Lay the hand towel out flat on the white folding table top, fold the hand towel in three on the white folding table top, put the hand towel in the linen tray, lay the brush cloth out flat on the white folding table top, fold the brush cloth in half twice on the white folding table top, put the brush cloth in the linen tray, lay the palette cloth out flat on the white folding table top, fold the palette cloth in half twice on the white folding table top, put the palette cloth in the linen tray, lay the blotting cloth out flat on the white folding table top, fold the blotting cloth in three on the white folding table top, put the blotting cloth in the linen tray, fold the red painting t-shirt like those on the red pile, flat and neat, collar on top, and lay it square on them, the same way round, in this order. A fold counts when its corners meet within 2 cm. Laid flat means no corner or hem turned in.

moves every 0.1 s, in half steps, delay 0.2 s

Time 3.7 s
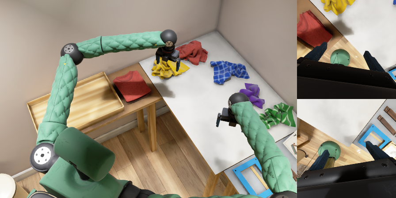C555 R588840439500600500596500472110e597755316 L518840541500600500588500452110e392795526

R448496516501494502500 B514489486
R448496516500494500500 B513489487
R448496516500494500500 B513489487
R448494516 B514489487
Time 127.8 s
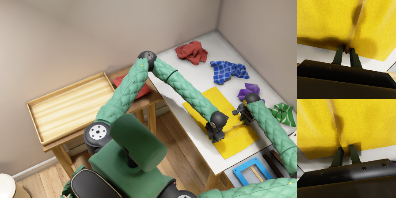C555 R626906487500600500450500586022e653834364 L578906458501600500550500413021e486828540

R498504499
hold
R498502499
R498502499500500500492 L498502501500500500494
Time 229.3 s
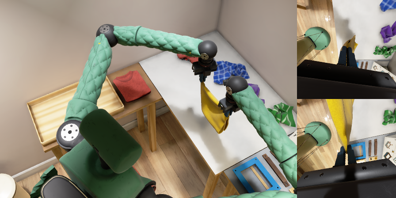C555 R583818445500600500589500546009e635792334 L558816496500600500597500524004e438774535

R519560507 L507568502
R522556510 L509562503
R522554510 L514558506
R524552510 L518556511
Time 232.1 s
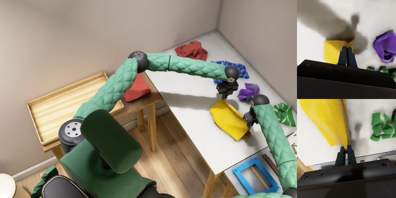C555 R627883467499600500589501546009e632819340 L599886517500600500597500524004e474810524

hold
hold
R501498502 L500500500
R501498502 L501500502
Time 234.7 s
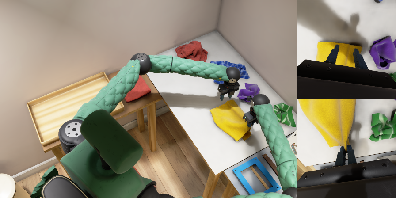C555 R628883468500600500589500546008e632819341 L602891520501600500594499534043e477812522

L485494500500466500503
L485494500500466500500
L486494502500466500500
L486492502500466500500
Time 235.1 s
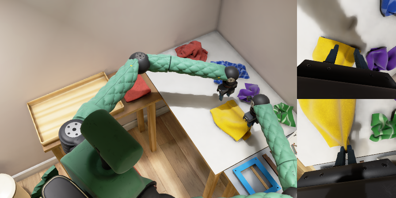C555 R628883468500600500589500546008e632819341 L600890520500600501582499557046e475812523

L485492500500466500503
L485494500500466500500
L485494500500466500500
L486494502500466500500
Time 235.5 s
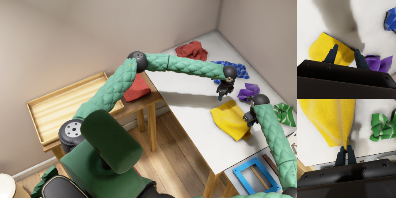C555 R628883468500600500589500546008e632819341 L598889520500600501566499576049e472812524

L488494502500468500503
L487494500500466500500
L485494498500466500500
L485494500500466500500
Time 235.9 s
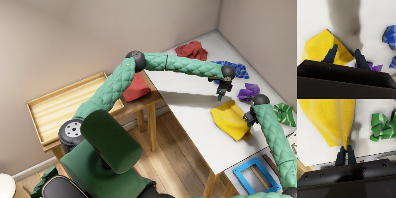C555 R628883468500600500589500546008e632819341 L596888521500600501545500589052e470812525

L486494502502466499503
L486494502502466499500
L486496502500466500500
L486494502500466500500
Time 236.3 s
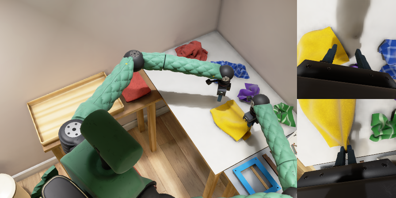C555 R628883468500600500589500546008e632819341 L593888521500600501521499598055e468811526

L485494500500466500503
L485494500499466498500
L485494500499468498500
L485494500500466500500
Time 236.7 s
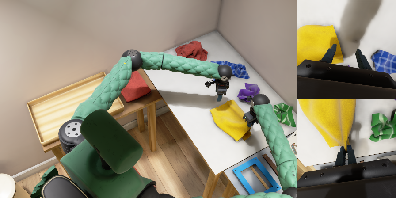C555 R628883468500600500589500546008e632819341 L591887521499600501496499600058e465811528

L485494500500466500500
L490496501500476500500
L494496500500490500505
hold
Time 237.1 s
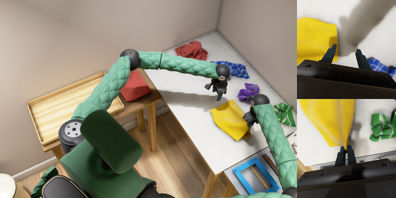C555 R628883468500600500589500546008e632819341 L588887522500600501472499596058e463812529

hold
L498496501500500500497
hold
hold
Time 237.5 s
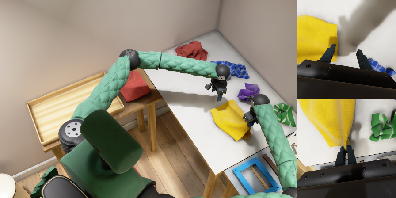C555 R628883468500600500589500546008e632819341 L588887522499600501470499595063e462812529

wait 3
L496496499
hold
hold
R492482500 L487494500498512492504
R488468502 L480490502493524485503
R484458503 L473490506493526483500
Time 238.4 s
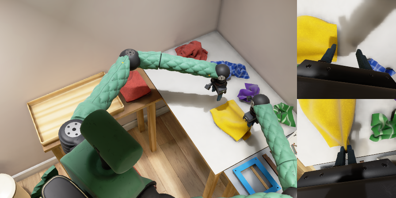C555 R627882468500600500589500546008e632819341 L588886522500600501471499596060e462812529

R482458503 L473490506493526483504
R486460502 L475490506493528483500
R487460504 L474488504493528483503
R487460504 L476490503493528483500e464516507
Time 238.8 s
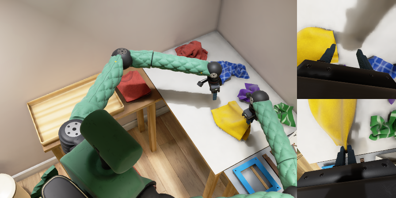C555 R625875469500600500589500546008e632817341 L583885523511599495490506599063e452814533

R483460505 L476492505493528483500
R484460503 L476492505493528483500
R484462503 L476492503493528483503
R486460502 L476490505493526483500
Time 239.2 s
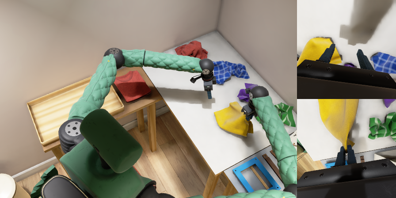C555 R622867469500600500589500546008e633813342 L578883524521597487513511599066e441815535

R484458503e498486521 L478492503493526483500
R481456499 L484490501492526481500
R475450499 L488492495492524481500
R468444497 L491494492492518481500
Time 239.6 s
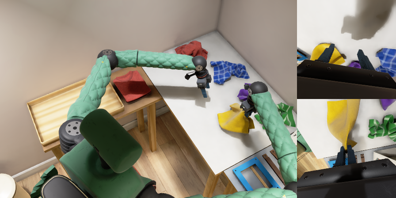C555 R619859470500600500589500546008e633810343 L574882525530593477533513593069e432819536

R463438494 L494496487494514481500
R460436491 L497498484494512481500
R455432490e498474521 L501496483494512481500
R454434493 L503496482494512479500
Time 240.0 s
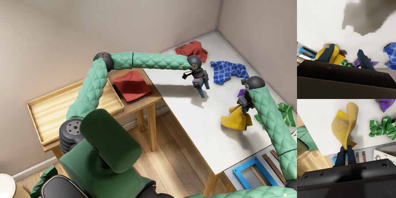C555 R613847470500600500589500546008e633806344 L572882523538587468547512587069e425824536

R452434494 L503498482494512479500
R454436493 L502498485494510481500
R456434492 L504498484494512481500
R456432492 L502498485494512479500e499534490
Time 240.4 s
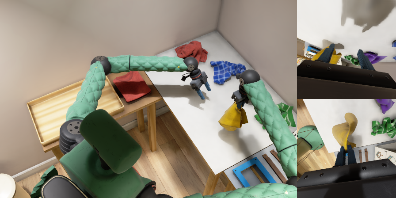C555 R603834468500600500589500546008e633800346 L573881520547579461556508583069e421831535

R456434492 L502498485494512479500
R454432493e494456523 L501498483494512479500
R458440492e494438514 L503498482494510481500
R473462494 L501498489497506489500
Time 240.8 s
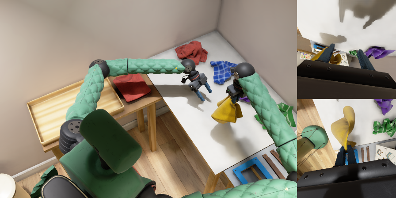C555 R594820467500600500589500546008e633794349 L574882517554569453564502577069e418836534

hold
hold
R501498498
hold
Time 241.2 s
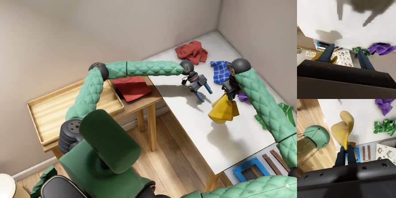C555 R589814466500600500589500546008e632785350 L574882515557564449567500574069e417841533

hold
R497494497
R498494494 L499494496
hold
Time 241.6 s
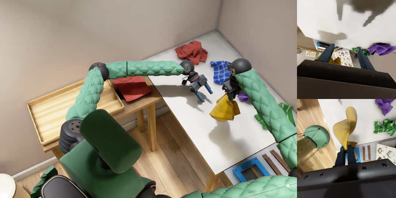C555 R590814466500600500589500546008e632785350 L574882515557564449567500574069e417841533

hold
hold
L499498498
hold
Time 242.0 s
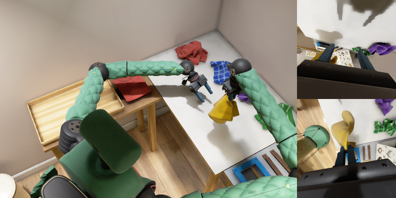C555 R590814466500600500589500546008e632785349 L574882515557564449567500574069e417841533

hold
hold
hold
hold
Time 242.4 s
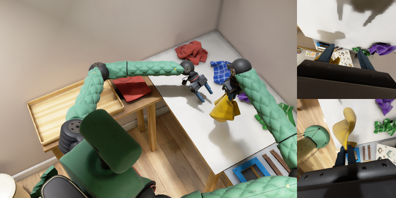C555 R590814466500600500589500546008e632785349 L574882515557564449567500574069e417841533

hold
hold
hold
hold
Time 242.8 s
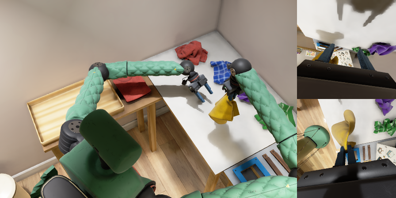C555 R590814466500600500589500546008e632785349 L574882515557564449567500574069e417841533

hold
hold
hold
hold
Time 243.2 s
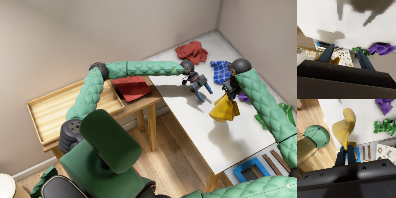C555 R590814466500600500589500546008e632785349 L574882515557564449567500574069e417841533

hold
hold
hold
hold
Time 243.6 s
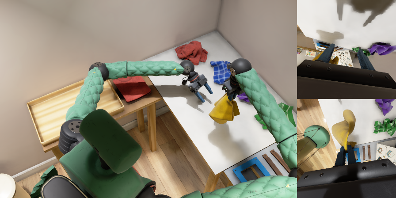C555 R590814466500600500589500546008e632785349 L574882515557564449567500574069e417841533

hold
hold
hold
hold
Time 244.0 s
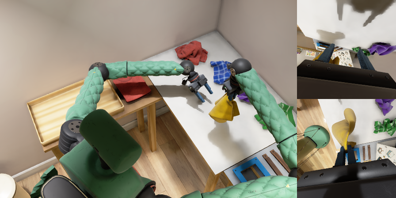C555 R590814466500600500589500546008e632785349 L574882515557564449567500574069e417841533

hold
hold
hold
hold
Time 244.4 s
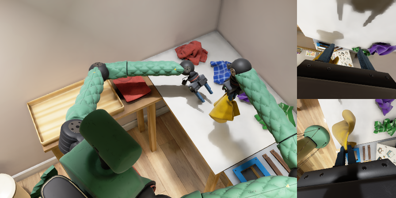C555 R590814466500600500589500546008e632785349 L574882515557564449567500574069e417841533

hold
hold
hold
hold
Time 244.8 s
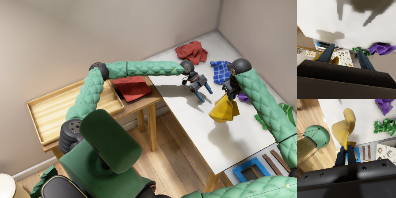C555 R590814466500600500589500546008e632785349 L574882515557564449567500574069e417841533

hold
hold
hold
hold
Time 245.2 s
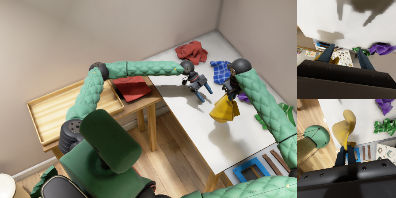C555 R590814466500600500589500546008e632785349 L574882515557564449567500574069e417841533

hold
hold
hold
hold
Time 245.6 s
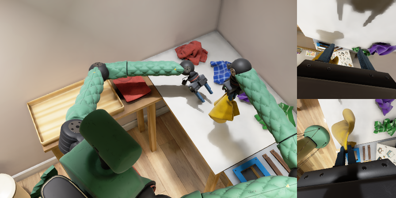C555 R590814466500600500589500546008e632785349 L574882515557564449567500574069e417841533

hold
hold
hold
hold
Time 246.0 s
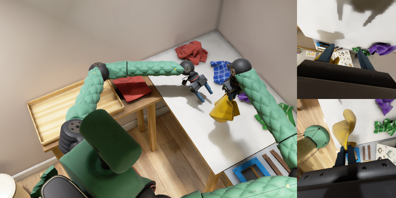C555 R590814466500600500589500546008e632785349 L574882515557564449567500574069e417841533

hold
hold
hold
hold
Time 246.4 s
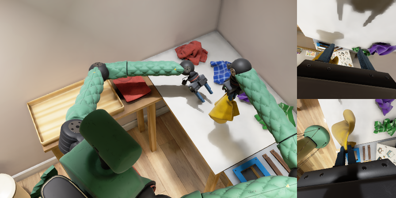C555 R590814466500600500589500546008e632785349 L574882515557564449567500574069e417841533

hold
hold
hold
hold
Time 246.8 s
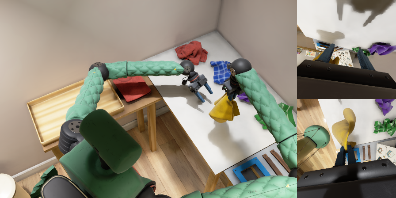C555 R590814466500600500589500546008e632785349 L574882515557564449567500574069e417841533

hold
hold
hold
hold
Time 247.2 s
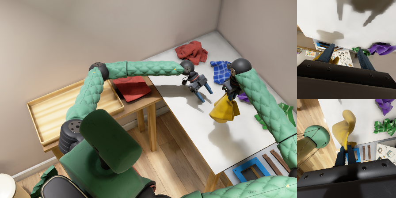C555 R590814466500600500589500546008e632785349 L574882515557564449567500574069e417841533

hold
hold
hold
hold
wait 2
